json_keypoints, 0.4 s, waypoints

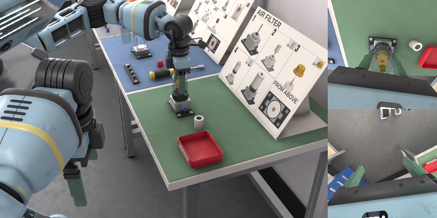R 379 -206 263, 0 0 -100, 0 100 0, 110. L 563 382 95, 0 -1 -100, 21 -98 0, 51. Base. Camera 558 -724 774, -4 82 -57, 100 1 -5
{"right": {"points": [379.3, -206.4, 383.4, 379.3, -271.4, 263.4, 379.3, -141.4, 263.4]}, "left": {"points": [563.4, 382.5, 214.7, 570.3, 347.0, 94.9, 555.5, 416.7, 94.5]}, "base": [0.0, 0.0, 0.000]}

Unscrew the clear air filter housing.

{"right": {"points": [379.6, -206.6, 383.4, 379.6, -271.6, 263.4, 379.6, -141.6, 263.4]}, "left": {"points": [563.8, 382.0, 214.8, 591.9, 369.1, 94.8, 536.4, 395.3, 94.7]}, "base": [0.1, 0.0, 0.000]}
